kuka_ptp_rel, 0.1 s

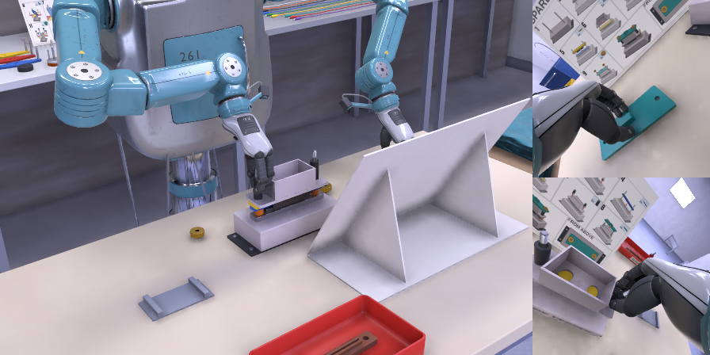R joints 77 26 -96 121 34 -96 103, 421 -69 124, 0 0 -100, 99 -14 0, 9, tips 14 33 124, 24 56 125, 6 58 125. L joints 79 76 -121 122 12 -44 88, 380 340 24, 0 0 -100, -100 1 0, 30, tips 15 -24 124, 24 -70 125, 6 -69 125. Torso joints 380. Base. Camera 1405 -694 713, -75 49 -44, 56 83 -3

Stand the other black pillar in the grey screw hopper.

R: GRIP(0.0)
R: SET_thumb({thumb_x -1.0, thumb_y -8.0, thumb_z 3.0})
R: SET_index({index_x 1.0, index_y 5.0, index_z 2.0})
R: SET_middle({middle_x 0.1, middle_y 3.9, middle_z 1.1})
L: GRIP(22.0)
L: SET_thumb({thumb_x 0.0, thumb_y -2.0, thumb_z 0.0})
L: SET_index({index_x 0.0, index_y 2.0, index_z 0.0})
L: SET_middle({middle_x 0.0, middle_y 3.0, middle_z 0.0})
